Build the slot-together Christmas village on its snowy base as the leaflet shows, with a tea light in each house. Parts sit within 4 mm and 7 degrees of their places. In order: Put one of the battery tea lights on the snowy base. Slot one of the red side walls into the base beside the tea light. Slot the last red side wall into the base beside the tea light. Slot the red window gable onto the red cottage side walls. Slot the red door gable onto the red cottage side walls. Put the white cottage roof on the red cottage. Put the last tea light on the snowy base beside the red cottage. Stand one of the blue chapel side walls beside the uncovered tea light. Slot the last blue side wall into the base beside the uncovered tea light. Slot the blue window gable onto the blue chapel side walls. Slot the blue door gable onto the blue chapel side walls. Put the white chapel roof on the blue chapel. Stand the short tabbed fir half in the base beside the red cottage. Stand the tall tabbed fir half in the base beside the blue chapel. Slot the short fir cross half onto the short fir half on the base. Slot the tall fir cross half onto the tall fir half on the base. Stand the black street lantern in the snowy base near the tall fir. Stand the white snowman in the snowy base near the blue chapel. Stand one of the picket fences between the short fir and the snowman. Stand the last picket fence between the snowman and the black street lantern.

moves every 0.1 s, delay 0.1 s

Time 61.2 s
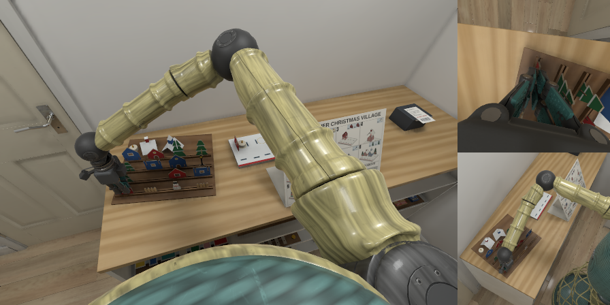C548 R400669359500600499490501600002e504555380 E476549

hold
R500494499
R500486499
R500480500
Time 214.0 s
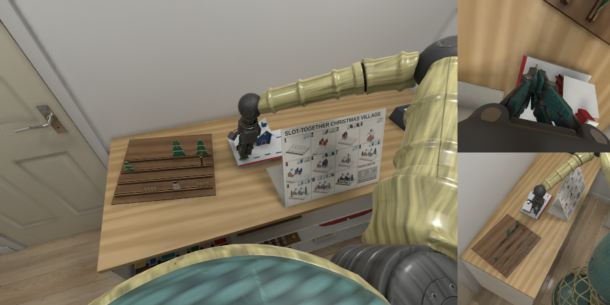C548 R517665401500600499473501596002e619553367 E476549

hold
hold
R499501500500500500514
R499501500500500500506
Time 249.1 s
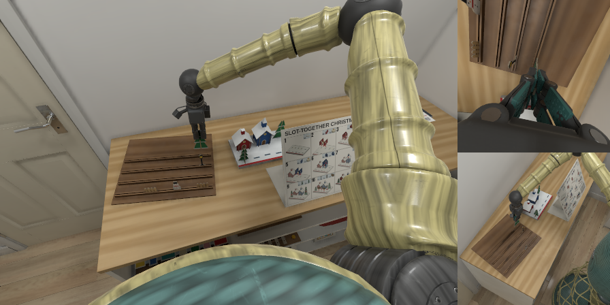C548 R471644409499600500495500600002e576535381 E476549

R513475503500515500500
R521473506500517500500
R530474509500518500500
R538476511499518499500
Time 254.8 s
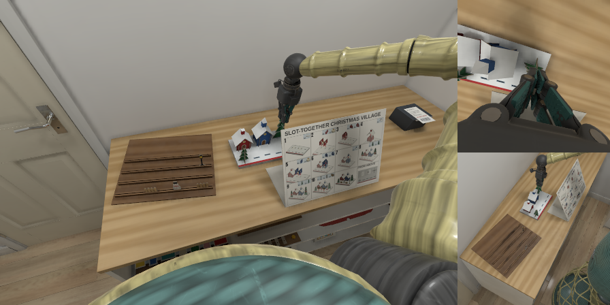C548 R560648435500600500596500527002e634545353 E476549

R500516500
R499515499
R499514499
R499511499
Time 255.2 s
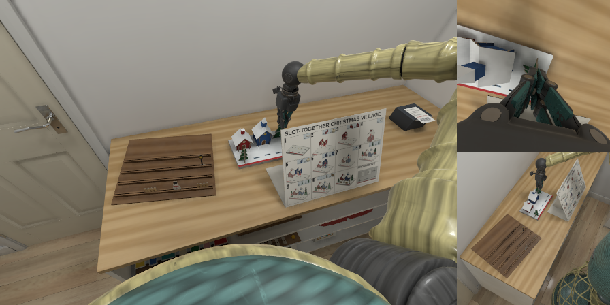C548 R560656435500600500596500527002e633547355 E476549

R499507499
hold
R500501499500500500514
R500501499499500500506
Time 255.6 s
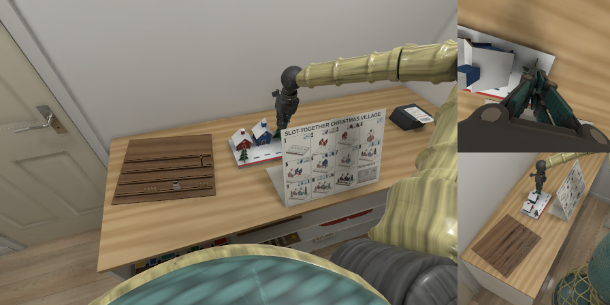C548 R560658436500600501596500527003e632547356 E476549

hold
hold
hold
R499499500
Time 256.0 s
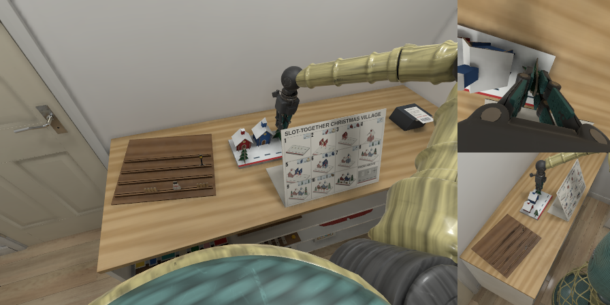C548 R561658435500600500596500527012e632547356 E476549

hold
hold
hold
R499488499
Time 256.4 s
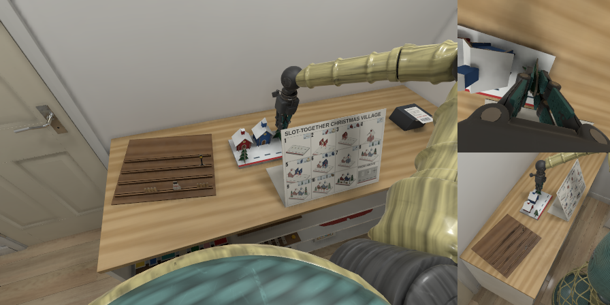C548 R560659435500600500596500527012e632547356 E476549

R499476499e507497493
R499466499501499500500
R499463499500497500500
R496466498500491500500
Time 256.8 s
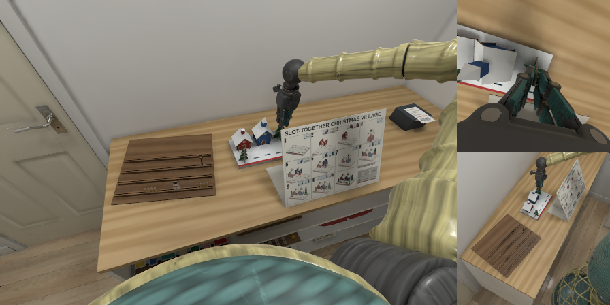C548 R560648435500600500596500528012e635545352 E476549

R492474496500485500500
R486480493499482499500
R479484490499482499500
R471488487500482500500
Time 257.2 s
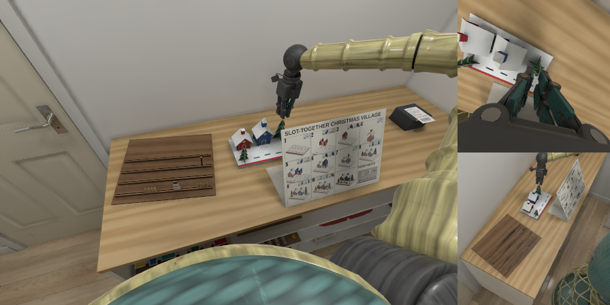C548 R556637433500600500587500549012e635542352 E476549

R465492483500481500500
R460496480500481500500
R455500478500482500533
R452504477499484500500
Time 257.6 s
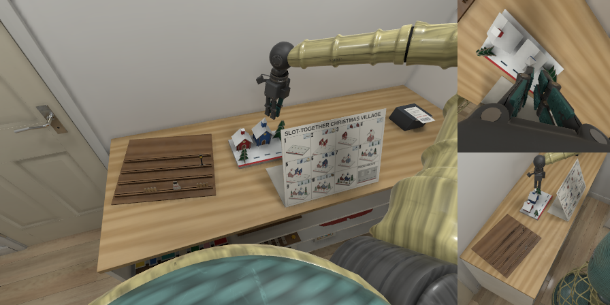C548 R541634426500600500570500571012e628537356 E476549

R452507476499485501500
R452509476500484501500e474496517
R453510476500484501500e472497518
R452510476500485501500e468496519
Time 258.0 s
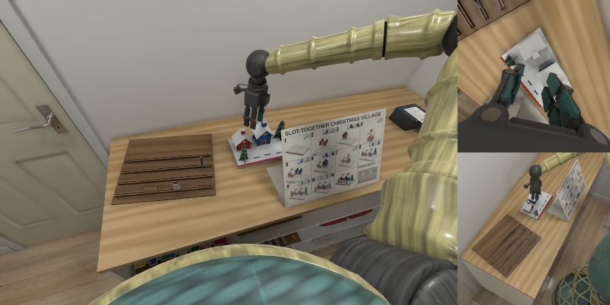C548 R517638414500600500549500587045e616534364 E476549

R452510476500487501500e465497519
R452511476500488501500
R453511477500487501500
R453511477500486500500
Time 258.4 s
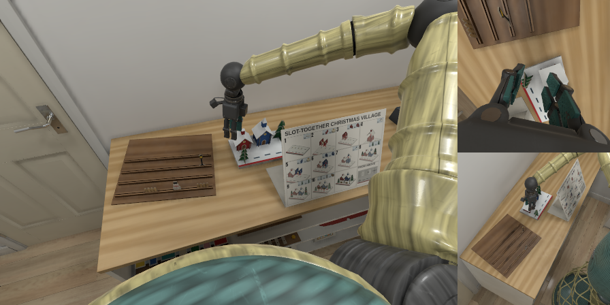C548 R500642406500600500533500594045e600532372 E476549

R454512477500484500500
R459513480499483501500
R467512484499483501500
R479510489500485501500
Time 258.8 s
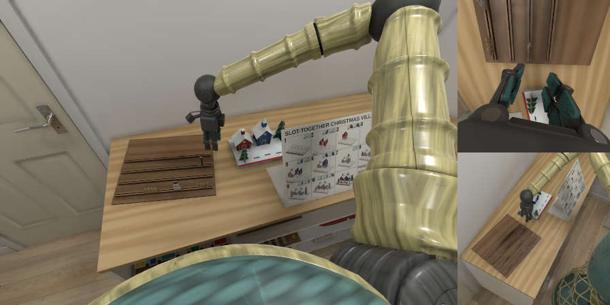C548 R480648396500600499506501600045e583533378 E476549

R488507494500487501500
R494505497500490501500
R497504499500493501500
R499505499
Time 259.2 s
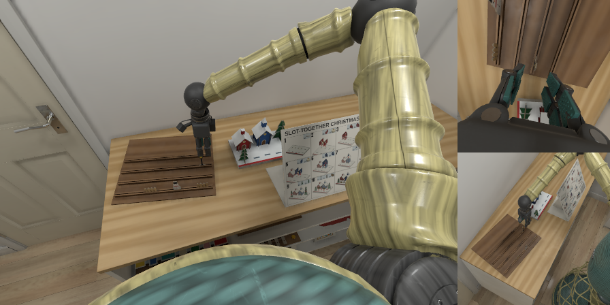C548 R476651394499600500490500600045e580535380 E476549

R500506500500499500500
hold
hold
R500500499
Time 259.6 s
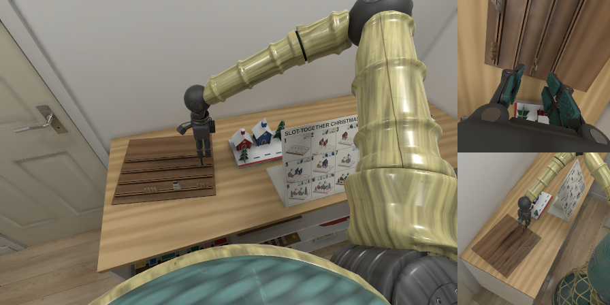C548 R476653394499600500489500599045e579536380 E476549

hold
hold
hold
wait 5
R500507499500500500472
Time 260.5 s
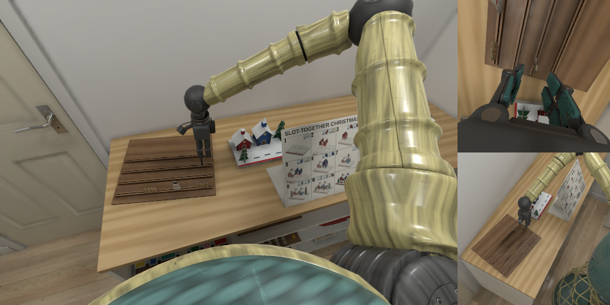C548 R476653394499600500490500599045e579536380 E476549

R500514499
R500517500
R500514500
R500510500
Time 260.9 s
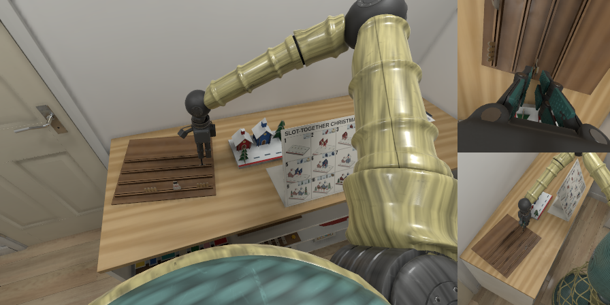C548 R476659394499600499490501599017e578539381 E476549

R500508499
hold
R499501500
hold
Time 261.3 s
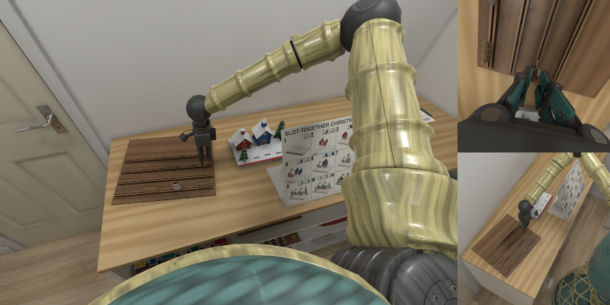C548 R476661394499600499490500599017e577540382 E476549

R500500500500500500483
hold
hold
hold
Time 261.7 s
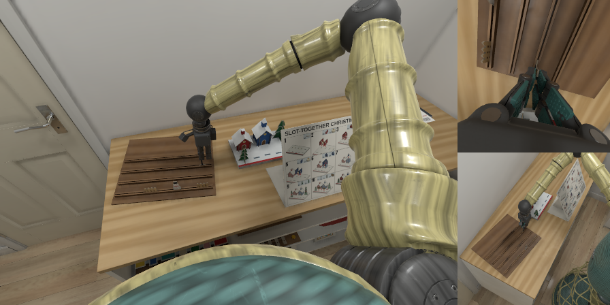C548 R476661394499600499490501599002e577540382 E476549

R499495500
R499488500
R500482499
R500479499
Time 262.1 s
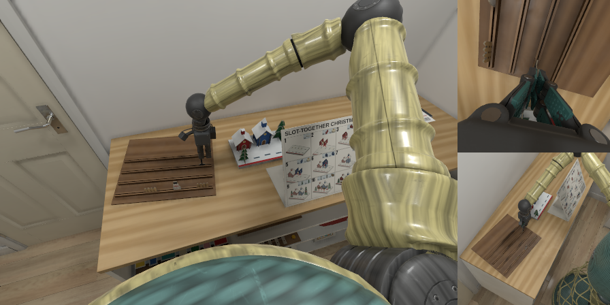C548 R476658394499600499490501599002e578538381 E476549

R500482500
hold
hold
hold
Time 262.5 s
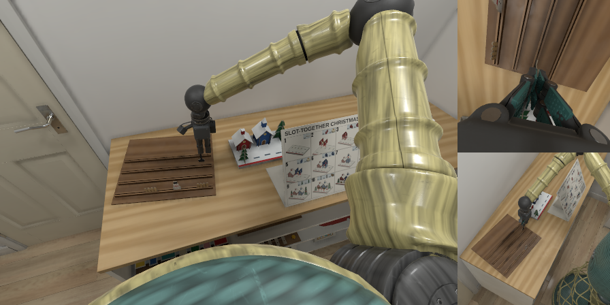C548 R476653394499600499490500599002e579535380 E476549

hold
R502489500499499500500
R506479501498499499500e513495495
R518473505496498499500
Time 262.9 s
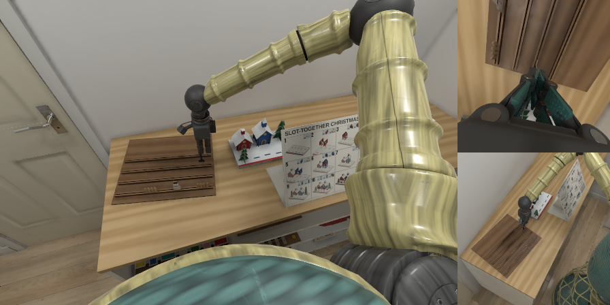C548 R477650394499600499489501599002e582534379 E476549

R531473509495497498500
R542477512495497499500
R547484514496498499500
R549490514496498498500
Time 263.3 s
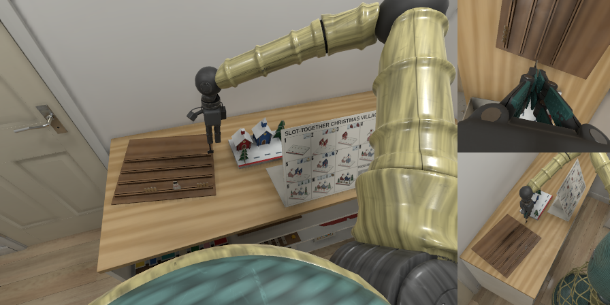C548 R494639399500600492485508598002e599534373 E476549

R550493515496498498500
R550497515497498498500
R551498515498499499500
R551500515497499499500
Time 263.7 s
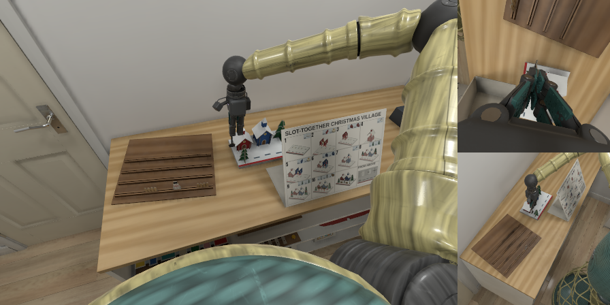C548 R513637405502599487482513598002e616537365 E476549

R551501515497498498500
R550501515497498498500e530514483
R550502515497499498500
R551504515498499499500
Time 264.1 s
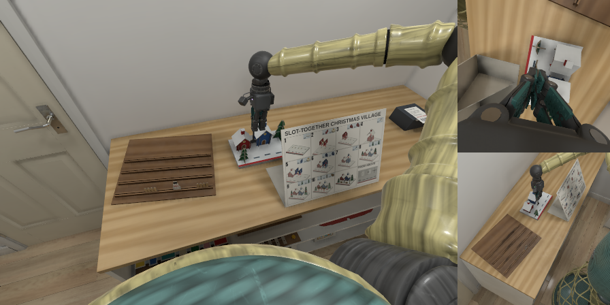C548 R537637412503598482480518596002e629543357 E476549

R551506515498498499500
R550508515497498498500
R548511515496498498500
R545517513496497498500
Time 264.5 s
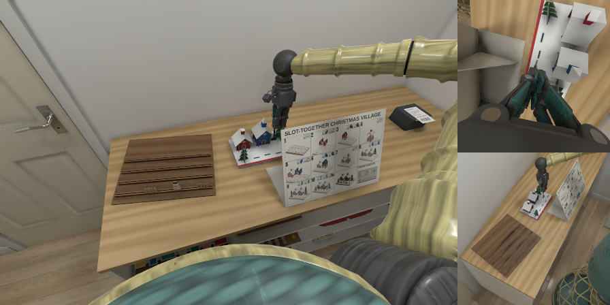C548 R559641418505597478478523595002e638548351 E476549

R540523511496497499500
R527526508496498499500
R515527504496498499500
R505522502
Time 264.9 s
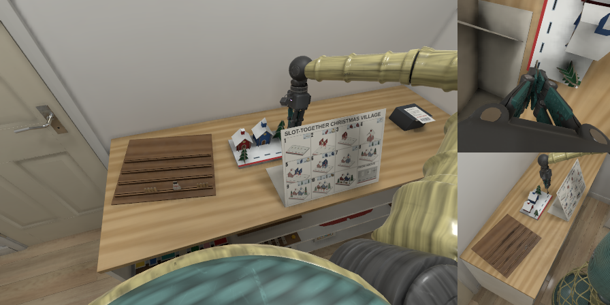C548 R571650422506596472475528593002e638552352 E476549

R500516500500499499500
R499510499
R499506499
R500503499
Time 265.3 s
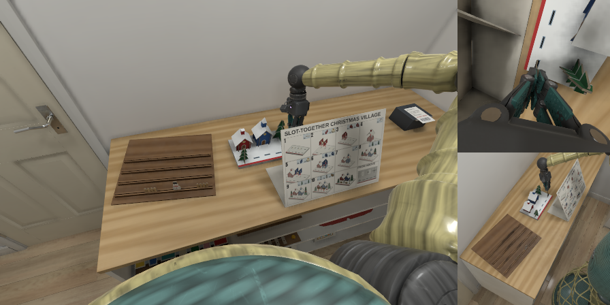C548 R572657422507596471474530592002e637553353 E476549

hold
hold
R499499500
hold
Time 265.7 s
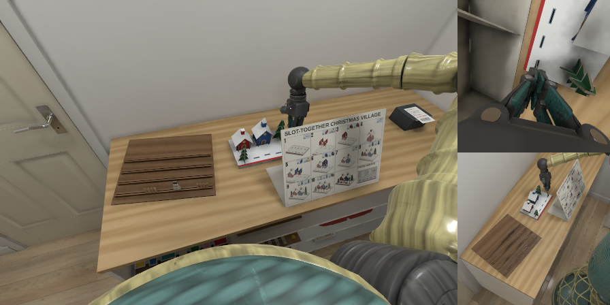C548 R572658422507596471474530592002e636553353 E476549

hold
hold
hold
hold
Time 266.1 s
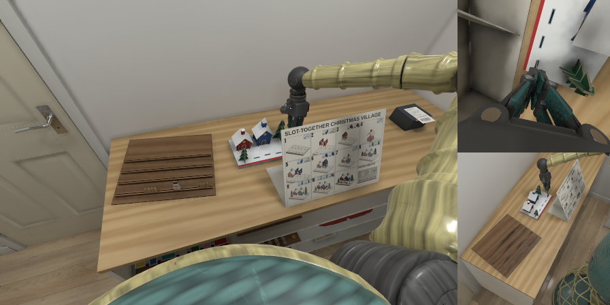C548 R572658422507596471474530592002e636553353 E476549

hold
hold
R500502499
R500504500
R500505500499500501500
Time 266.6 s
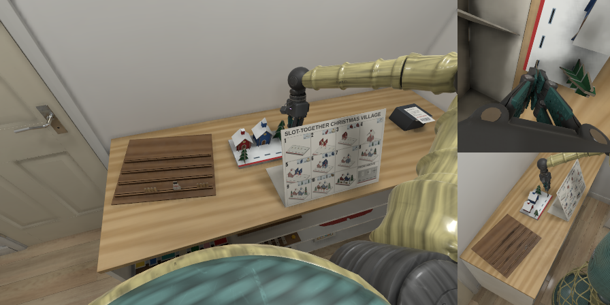C548 R572659422507596471474530592002e636554354 E476549

R500504500
R499502501500500500500
R498501503
R497501505
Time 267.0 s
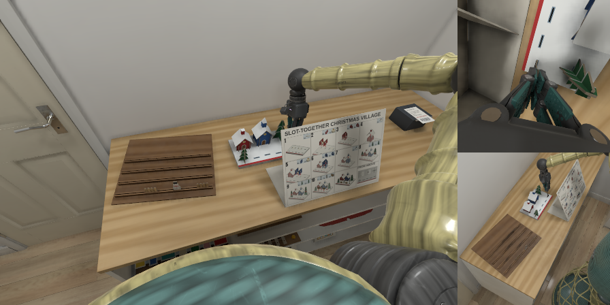C548 R572660423507595470474530592002e635554355 E476549

R498501505501500500500
R499500501505500501500
R500499497510500503500
R502499492513500504500
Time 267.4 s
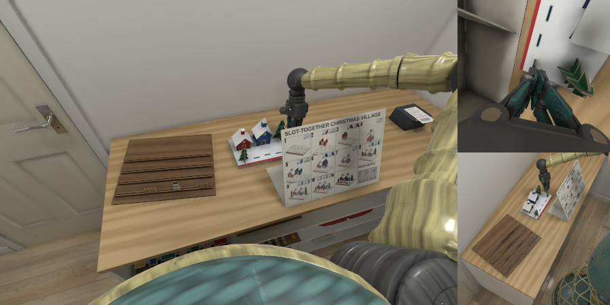C548 R572660423506597475473526593003e637554353 E476549

R503500489514501504500
R503501489513501504500
R502501490511500504500
R501501492508500503500
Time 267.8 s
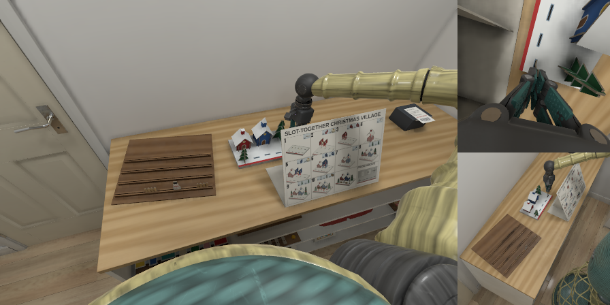C548 R574660419500600494473506596002e649559341 E476549

R500500494506500502500
R499499496
hold
R499499499500500500500
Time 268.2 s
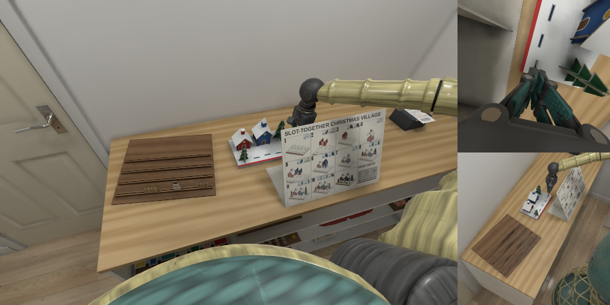C548 R574660417499600499473500596002e653562336 E476549

hold
hold
R499501500
R499503500
hold
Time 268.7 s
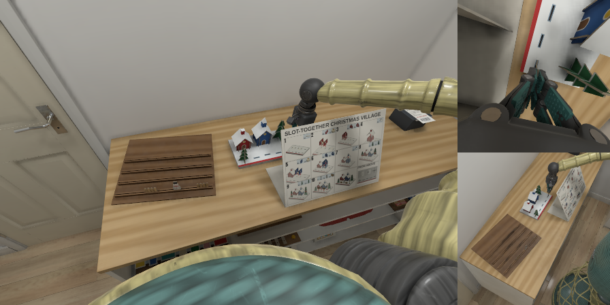C548 R574661417499600499473500596002e653562337 E476549

R499500499500500500514
R499500499500500500506
hold
R500500500
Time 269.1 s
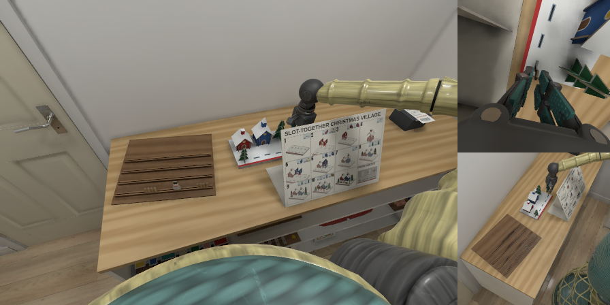C548 R574661417499600499473501596012e652562337 E476549

hold
hold
hold
R499488500
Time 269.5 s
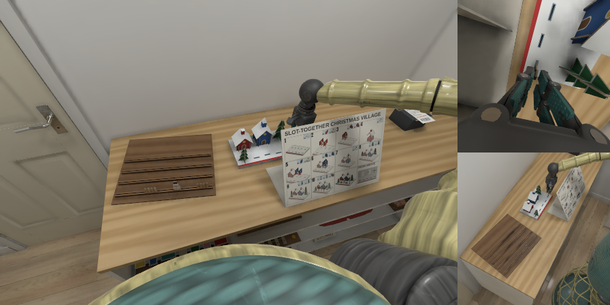C548 R574661417499600499473501596012e652562337 E476549

R498476499
R496463498500501500500
R491455496500502500500
R481454492500502500500
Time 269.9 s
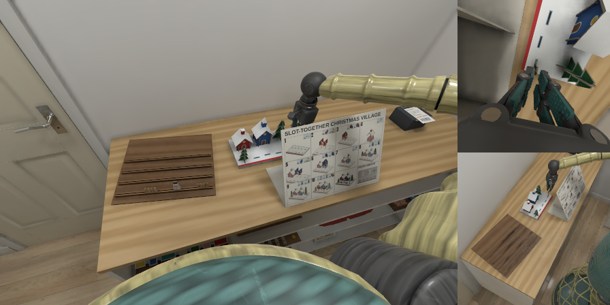C548 R572647417498600500474500597012e655561334 E476549

R471459487500502499500e496490504
R462468483500503499500e490487511
R456478480499503500500
R452486479499502500500
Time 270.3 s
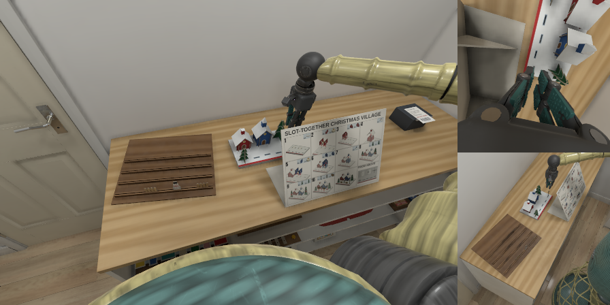C548 R560634411499600500477500597012e651555338 E476549

R450492478500502500533
R450497478
R450501477499501501500
R450504477499501501500
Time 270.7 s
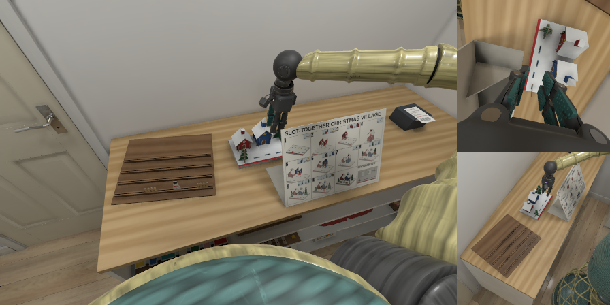C548 R539631402499600500480500598045e640546348 E476549

R450507478500502501500e466485527
R450508478e464487527
R451509477500501501500e460487527
R451509478e459487526
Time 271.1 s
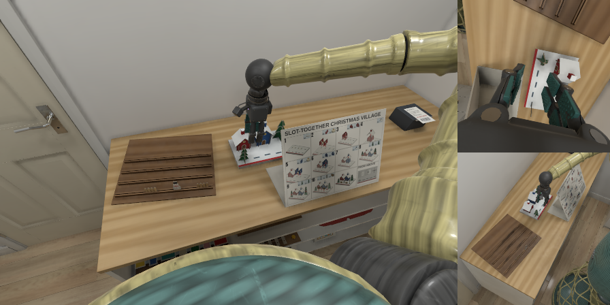C548 R515634391500600500482500598045e624539359 E476549

R451510478499501501500e456489526
R451510477e453490525
R451511477500501501500e450493524
R451511478500502501500e450495522
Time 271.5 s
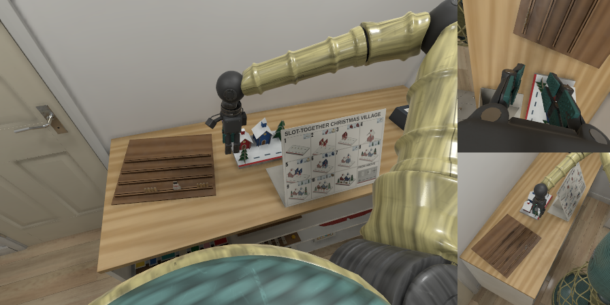C548 R497638383500600499483501599045e604534370 E476549

R451511478e448495520
R451513478500501501500e446498519
R451513478500501501500e446501517
R452515479500501501500e446504515
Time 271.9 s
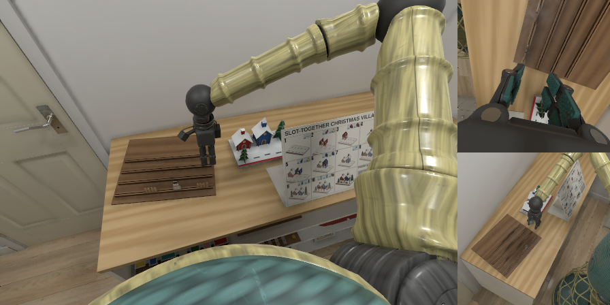C548 R476643374500600500485500599045e581532379 E476549

R455516480500502501500e449507513
R461517483500502501500e454508510
R469518486500502501500
R479517491
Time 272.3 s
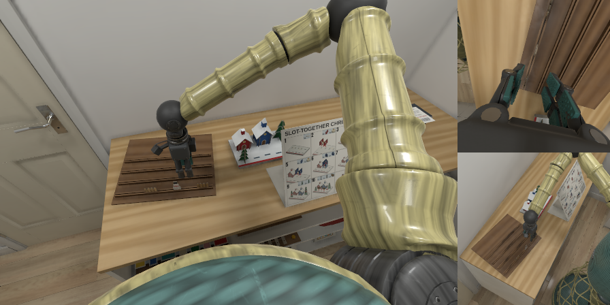C548 R459650366500600500488500599045e560535383 E476549

R488515494500501501500
R495512497500501500500
R499509499
hold
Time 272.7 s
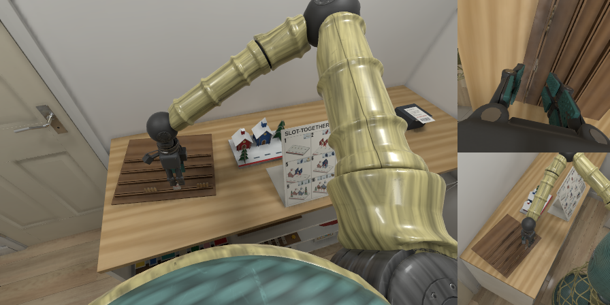C548 R454656364500600500490500599045e555538384 E476549

R500501500
hold
R500500500
hold
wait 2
